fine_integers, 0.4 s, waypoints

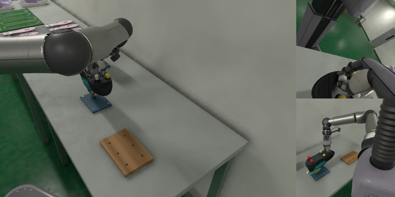R 371 -305 183, 0 -1 -100, -27 96 -1, 10, tips 12 29 104, 20 50 105, 6 52 106, -8 36 47. Base. Camera -194 -743 619, 73 31 -61, 40 -92 2
37114,-30456,18300,4247,-31115,105,976,1205,2874,10390,2020,4971,10500,602,5249,10598,-833,3587,4652,0,0,0

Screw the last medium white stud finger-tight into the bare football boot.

37110,-30261,18308,-9685,-29855,45,0,1688,4457,9806,1837,4227,10213,507,4003,10081,-828,3509,4702,3,-3,1
